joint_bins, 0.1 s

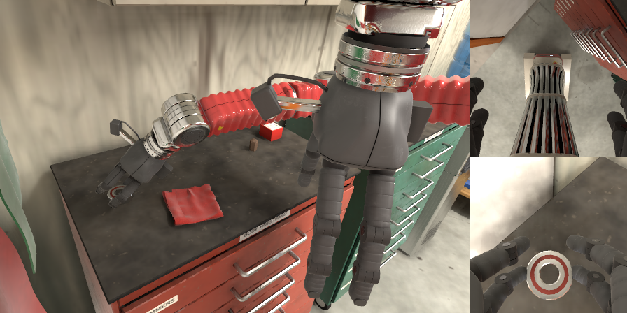R joints 76 32 -80 68 -131 55 -45, 771 -240 67, 66 0 -75, 0 -100 0, 36, tips 19 -26 147, 18 26 147, -18 31 148, -18 -31 148. L joints 132 14 -111 102 -51 75 -15, 400 -5 266, 0 0 -100, 0 -100 0, 126, tips 18 74 147, 18 -74 147, -18 -74 147, -18 74 147. Torso joints 566. Camera 477 235 479, 8 -84 -53, -99 -14 7

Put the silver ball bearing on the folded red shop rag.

128 129 128 130 127 129 129 73 128 128 128 128 128 128 128 127 128 128 129 128 128 128 128 128 128 128 128 255 128 128 128 128 128 128 128 128 128 128 128 128 128
